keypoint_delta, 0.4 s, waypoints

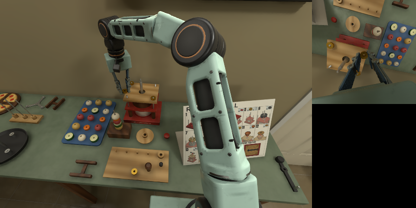R -157 454 539, 1 100 -1, -92 0 -40, 26. Base. Head 4 46. Camera 706, 0 72 69, 100 0 0

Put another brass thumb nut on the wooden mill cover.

R502502509488500500511500503
